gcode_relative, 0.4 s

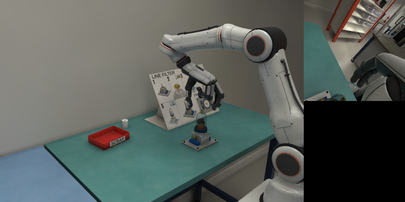R 516 -109 195, -3 -2 -100, -82 -57 3, 83, tips 21 14 177, 33 118 178, 9 119 178, -14 57 94, -31 55 84. Base. Camera -217 821 614, 71 -62 -33, -66 -76 0

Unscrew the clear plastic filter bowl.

G91 G1 X8.9 Y-4.7 Z-33.5 A0.1 B-0.2 C-37.8 S67.1
M100 (thumb) 0.1 3.3 0.0
M100 (index) 0.0 -3.7 0.0
M100 (middle) 0.0 -3.6 0.1
